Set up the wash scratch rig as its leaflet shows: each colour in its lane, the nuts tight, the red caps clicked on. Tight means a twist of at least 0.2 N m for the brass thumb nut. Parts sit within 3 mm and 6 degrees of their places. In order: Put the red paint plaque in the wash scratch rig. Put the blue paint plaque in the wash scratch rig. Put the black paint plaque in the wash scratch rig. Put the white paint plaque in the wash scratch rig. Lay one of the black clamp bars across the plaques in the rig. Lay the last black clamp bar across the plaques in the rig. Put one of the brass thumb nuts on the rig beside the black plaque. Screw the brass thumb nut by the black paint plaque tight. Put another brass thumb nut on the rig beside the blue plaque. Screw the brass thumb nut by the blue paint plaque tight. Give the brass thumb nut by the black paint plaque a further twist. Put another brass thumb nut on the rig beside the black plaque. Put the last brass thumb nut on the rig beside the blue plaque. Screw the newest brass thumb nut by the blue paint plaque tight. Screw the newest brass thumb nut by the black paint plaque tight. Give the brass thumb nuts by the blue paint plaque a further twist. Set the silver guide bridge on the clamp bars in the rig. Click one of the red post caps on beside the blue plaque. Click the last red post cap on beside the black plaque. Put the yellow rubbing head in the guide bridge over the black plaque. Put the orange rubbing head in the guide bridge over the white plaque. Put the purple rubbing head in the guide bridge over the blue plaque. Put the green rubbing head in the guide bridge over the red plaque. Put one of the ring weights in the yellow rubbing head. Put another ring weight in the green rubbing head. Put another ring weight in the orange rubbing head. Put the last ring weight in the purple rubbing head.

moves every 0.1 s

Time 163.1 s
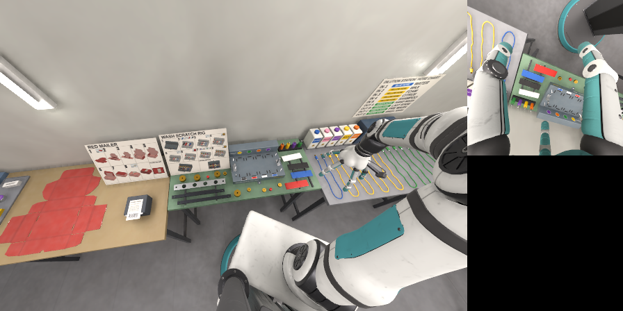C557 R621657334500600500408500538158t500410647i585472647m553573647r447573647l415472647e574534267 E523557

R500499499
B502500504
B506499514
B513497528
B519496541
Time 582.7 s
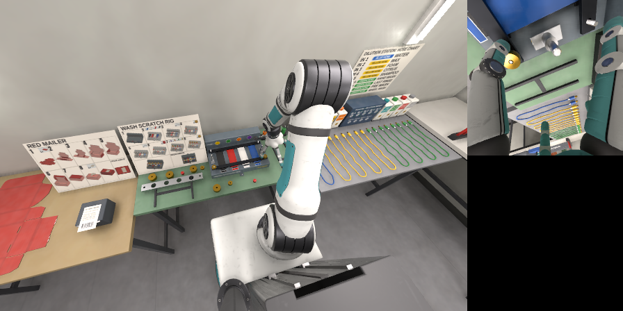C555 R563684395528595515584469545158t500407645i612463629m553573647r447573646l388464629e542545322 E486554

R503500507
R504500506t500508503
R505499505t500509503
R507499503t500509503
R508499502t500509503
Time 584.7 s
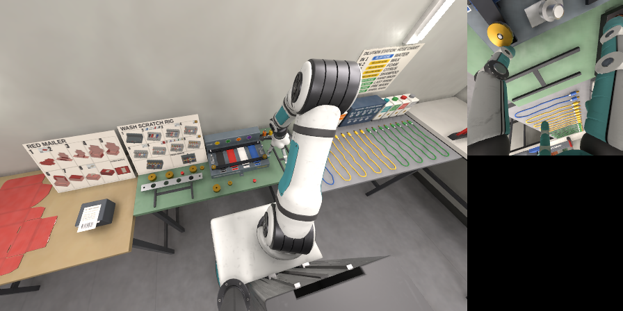C555 R571684394528595515584468544158t500415648i612463629m553573647r447573646l388464629e545545322 E486554

R494500492t500489495
R493500493t500487495
R492499495t500486494
Rt500486494
hold
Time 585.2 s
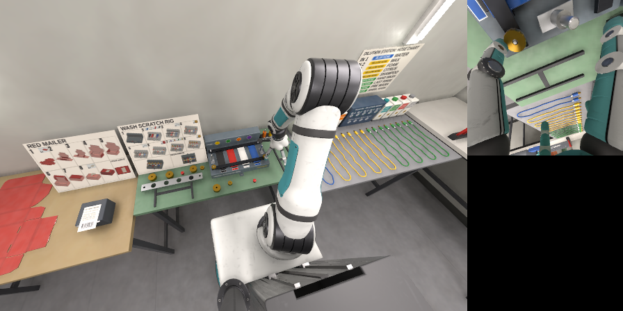C555 R569684392528595515583468545158t500403643i612463629m553573647r447573646l388464629e545544321 E486554

Rt500495498
Rt500500501
R500499499t500504502
R498500499t500506503
R496500499t500507503
R496499499t500508504
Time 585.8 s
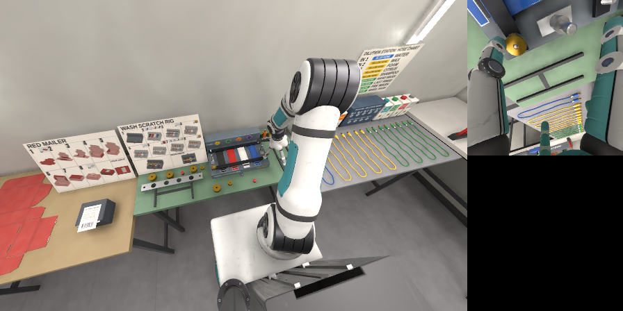C555 R568684392528595515584468545158t500403643i612463629m553573647r447573646l388464629e544544321 E486554

R495499500t500508503
R494500501t500507503
R494500503t500506502
R495499504t500505502
R496499505t500505502
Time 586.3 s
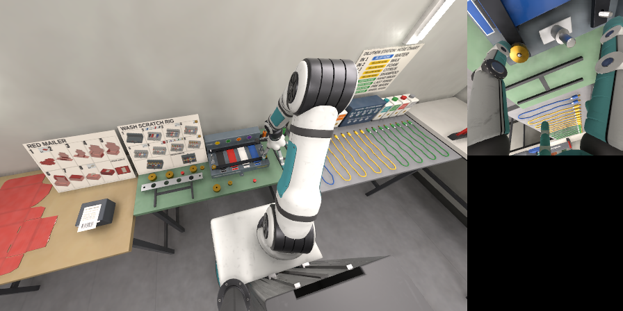C555 R565684392528595515583469546158t500409646i612463629m553573647r447573646l388464629e543544321 E486554

R497499506
R498499507t500506502
R499499507
R500499506t500507503
R502499506t500508503
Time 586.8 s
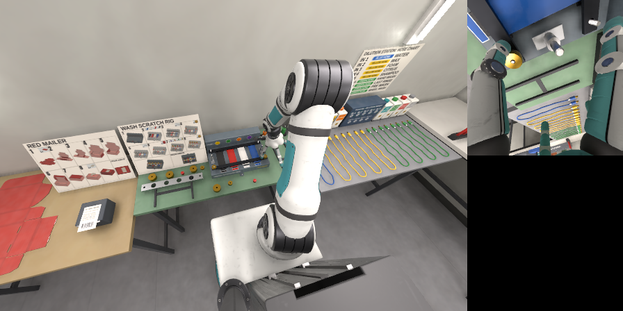C555 R563684395528595515584469545158t500408646i612463629m553573647r447573646l388464629e542545322 E486554

R503499505t500509503
R504499505
R505499505t500510503
R507499504
R507499503t500510504
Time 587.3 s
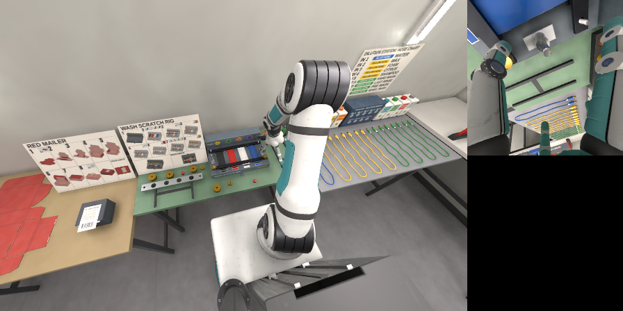C555 R564684398527595515584469544158t500409646i612463629m553573647r447573646l388464629e543546323 E486554

R508499501
R508500500t500509503
R508500498t500506502
R508500497t500501500
R508500496t500498499
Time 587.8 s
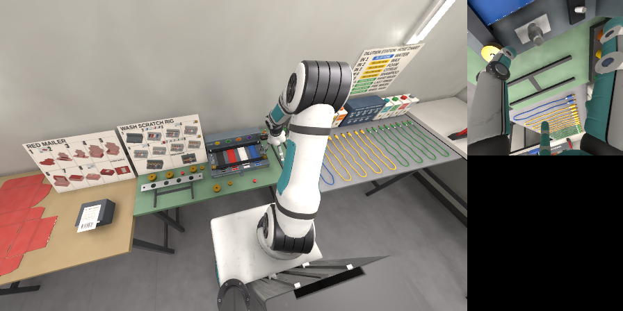C555 R567684399528595515584468543158t500417649i612463629m553573647r447573646l388464629e544546324 E486554

R508500495t500496499
R506500494t500495498
R505501494t500494498
R504501493t500493497
R503500492t500492497
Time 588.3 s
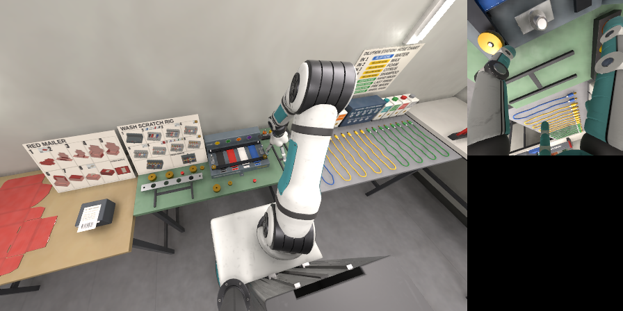C555 R570684397528595516584468543158t500416648i612463629m553573647r447573646l388464629e545546323 E486554

R503500492t500491497
R502500491t500490496
R500500490t500490496
R498500490t500489496
R497500491t500488495
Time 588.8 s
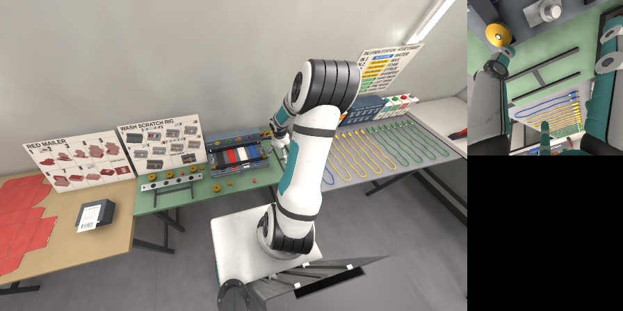C555 R571684394528595516584468544158t500415648i612463629m553573647r447573646l388464629e545545322 E486554

R495500492
R494500494
R493500496t500489495
R492500497
R493499497
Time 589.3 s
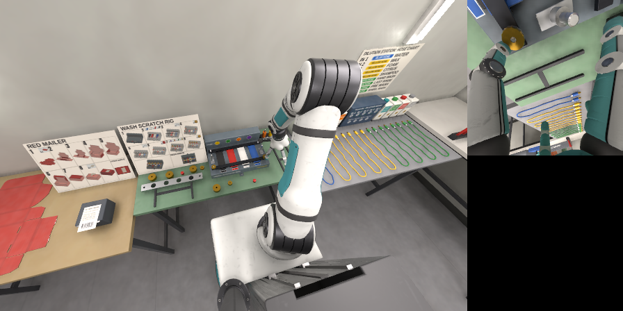C555 R569685392528595515583468546158t500407645i612463629m553573647r447573646l388464629e545544321 E486554

R495499499t500496499
Rt500500501
Rt500503502
R501499499t500505502
Rt500506502
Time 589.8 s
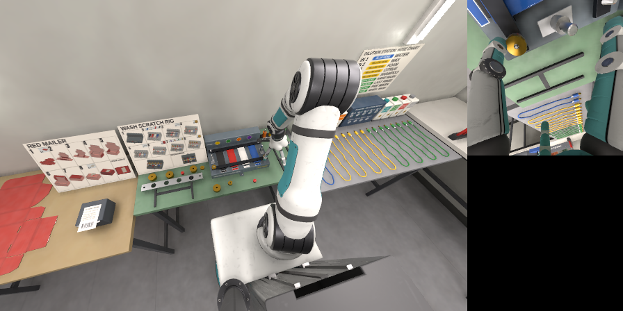C555 R568685391528595515584468545158t500403644i612463629m553573647r447573646l388464629e544544320 E486554

R498499499t500507503
R496499500t500507503
R495499501t500507503
R494499502t500506503
R494499504t500505502
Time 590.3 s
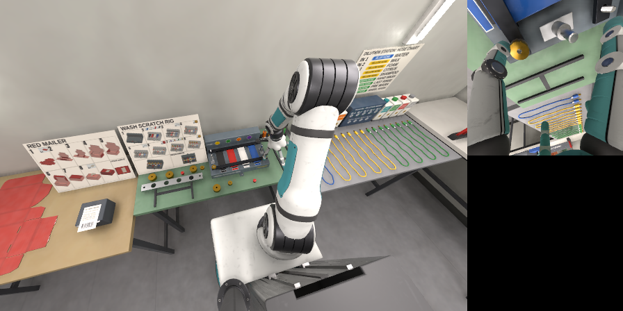C555 R565685391528595515583469545158t500409646i612463629m553573647r447573646l388464629e543544321 E486554

R495499505t500505502
R497499506
R498499506
R499498506
R500498507
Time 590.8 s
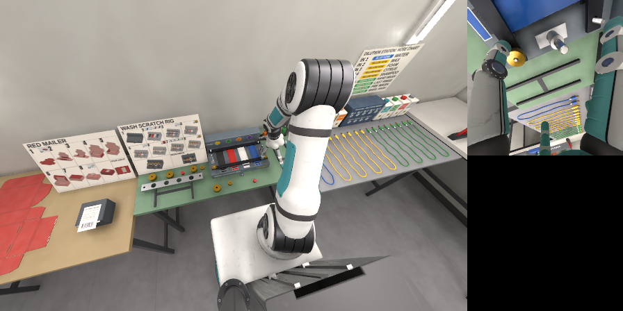C555 R563684394528595515583469545158t500408646i612463629m553573647r447573646l388464629e543545322 E486554

R501499507
R501500507t500508503
R503500505
R505500504
R506500503t500508503
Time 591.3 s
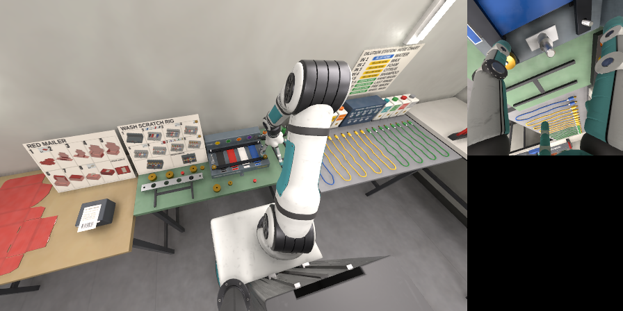C555 R563684397527595515584469544158t500408646i612463629m553573647r447573646l388464629e543546323 E486554

R507500503t500509503
R508500502
R509500501t500509503
R509500499
R509500497t500506502
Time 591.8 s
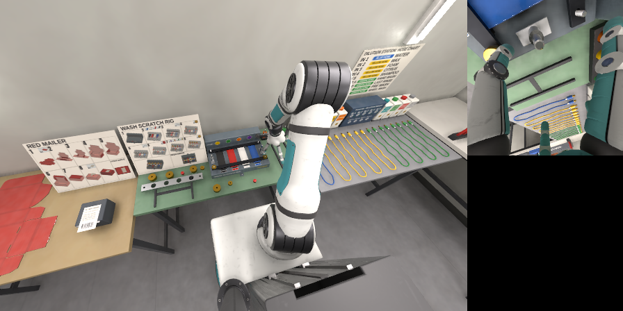C555 R566684399527595515585469543158t500413648i612463629m553573647r447573646l388464629e544547324 E486554

R508500496t500502501
R508500495t500501500
R507500495t500497499
R506500494t500496499
R505500494t500495498
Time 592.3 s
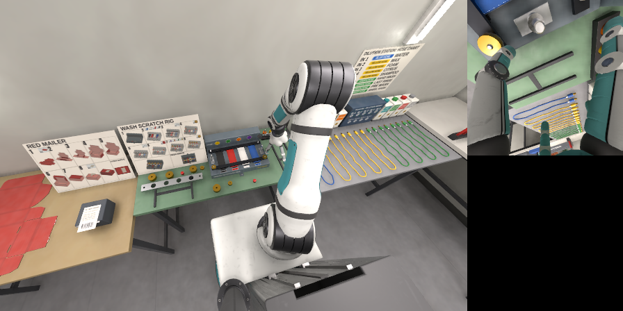C555 R569684398528595515584468543158t500415649i612463629m553573647r447573646l388464629e545546324 E486554

R504500493t500494498
R503500492
R502500491t500493497
R500500490t500492497
R498501490
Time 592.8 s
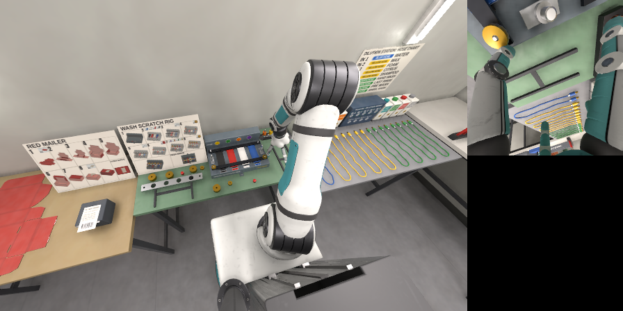C555 R571684395528595516584468544158t500415648i612463629m553573647r447573646l388464629e545545322 E486554

R497500491t500490496
R496500491t500489495
R494500493t500487495
R492500494t500487495
R492500496t500487495
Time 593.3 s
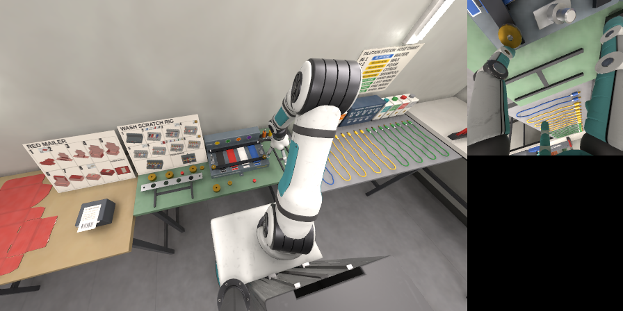C555 R569684392528595515583468545158t500414648i612463629m553573647r447573646l388464629e545544321 E486554

R492500498
R495499499
Rt500497499
R499499500t500501500
Rt500503502
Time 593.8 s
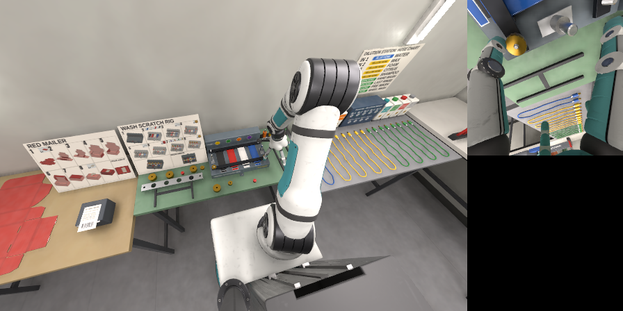C555 R567685391528595515584468545158t500403643i612463629m553573647r447573646l388464629e544544321 E486554

Rt500505502
R499499499t500506503
R496499500t500507503
R495499500t500507503
R495500501
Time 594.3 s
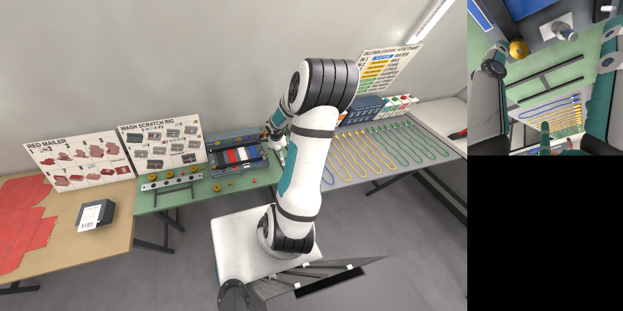C555 R566685391528595515583468545158t500408646i612463629m553573647r447573646l388464629e544544321 E486554

R496500503t500505502
R496500505t500505502
R496499506
R497499506
R499499506t500506502
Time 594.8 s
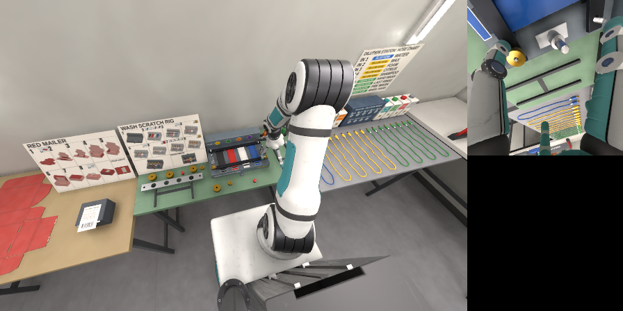C555 R563685393528595515583469545158t500408646i612463629m553573647r447573646l388464629e543545322 E486554

R500499507
R501498507t500507503
R502498507t500508503
R503499506t500509504
R504500505
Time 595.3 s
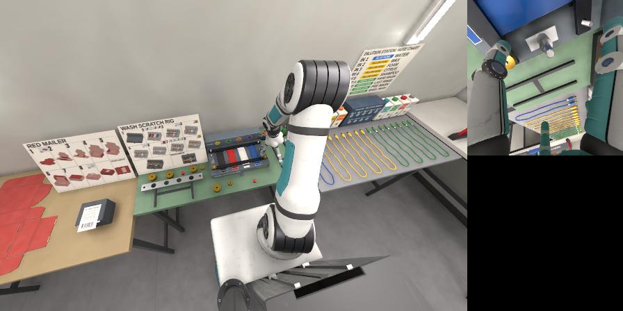C555 R563685397528595515584469544158t500408646i612463629m553573647r447573646l388464629e543546323 E486554

R506500504t500509503
R507500503
R508500501
R509500499
R509500498t500503501
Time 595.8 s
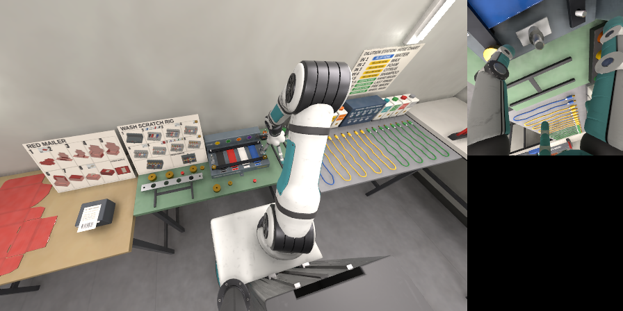C555 R566685399528595515584468543158t500414648i612463629m553573647r447573646l388464629e544547324 E486554

R508500498t500501500
R507500497t500499500
R506500495
R506500494t500497499
R505500493t500496499
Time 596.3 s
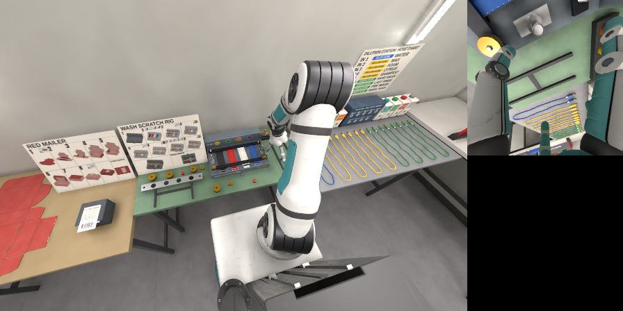C555 R569684398528595516584468543158t500415649i612463629m553573647r447573646l388464629e545546324 E486554

R504500493t500494498
R503500492
R502500491t500493497
R501501490t500492496
R500501490t500490496
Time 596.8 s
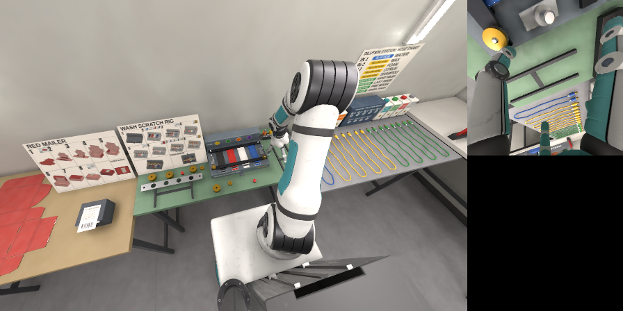C555 R570685396528595516584468543158t500417649i612463629m553573647r447573646l388464629e545546323 E486554

R499501490
R498501490t500488496
R496501491t500488495
R494501492t500487495
R493500493t500486494
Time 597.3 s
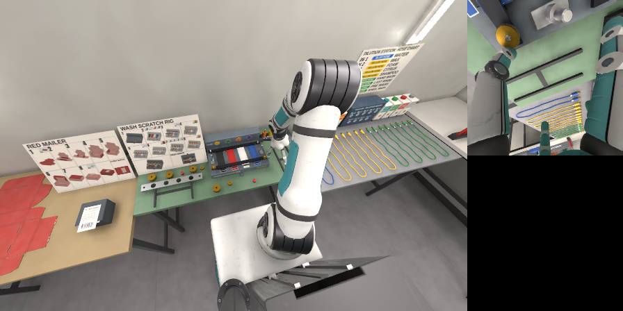C555 R569685393528595515584468545158t500417649i612463629m553573647r447573646l388464629e545545321 E486554

R492501495t500485494
R492501496
R493501497t500483493
hold
hold
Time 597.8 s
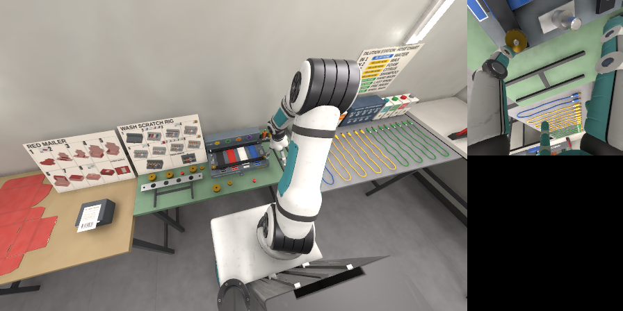C555 R568685391528595515583468546158t500415648i612463629m553573647r447573646l388464629e544544321 E486554

Rt500485494
hold
R495500500
Rt500486494
R495500501
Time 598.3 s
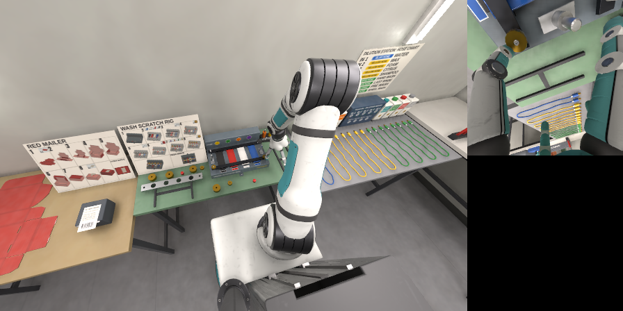C555 R568685391528595515583468546158t500414648i612463629m553573647r447573646l388464629e544544321 E486554

R494500502
hold
hold
hold
R494501502
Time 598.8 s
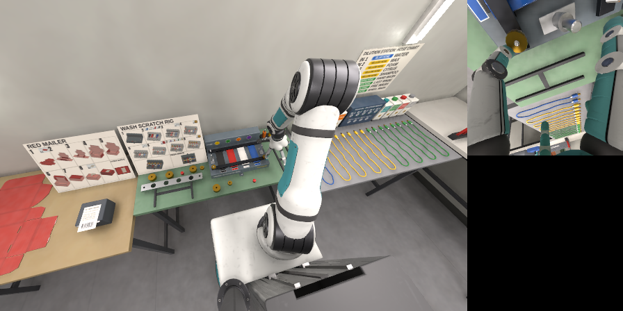C555 R568685392528595515582468547158t500415647i612463629m553573647r447573646l388464629e544544321 E486554

Rt500486495
R493501502
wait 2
Rt500486494
hold
Rt500485493
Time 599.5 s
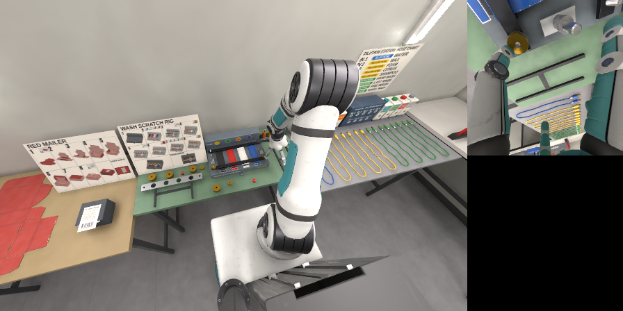C555 R567685392527595514582469548158t500415648i612463629m553573647r447573646l388464629e544544322 E486554

hold
R494501503t500484493
R493500503t500484493
R492500503t500484493
hold
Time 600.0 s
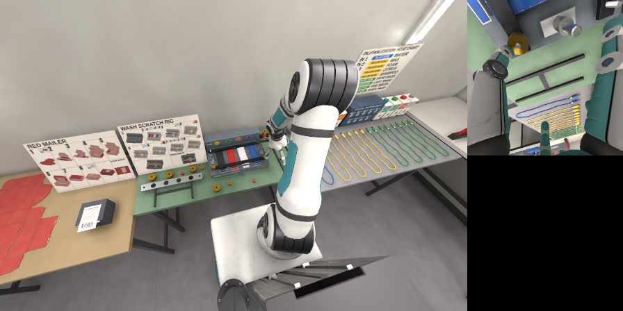C555 R566685392528595514582469548158t500415648i612463629m553573647r447573646l388464629e543544322 E486554

hold
Rt500483493
hold
hold
hold
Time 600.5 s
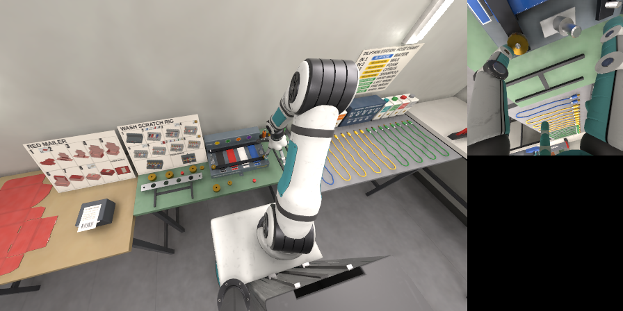C555 R566685392528595515582469548158t500414648i612463629m553573647r447573646l388464629e543544322 E486554

hold
Rt500483492
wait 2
R493501503
R492500504
hold
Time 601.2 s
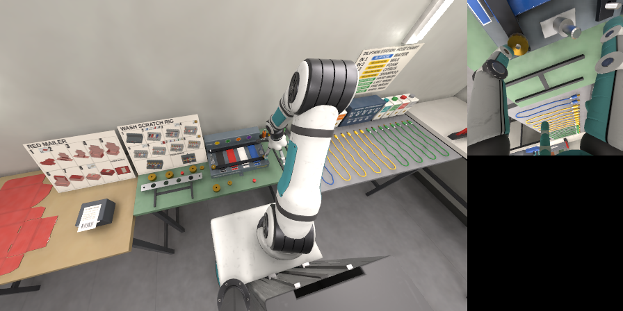C555 R566685392528595514582469548158t500414648i612463629m553573647r447573646l388464629e543545322 E486554

R492500504
hold
Rt500482492
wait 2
R495501502
R498500499
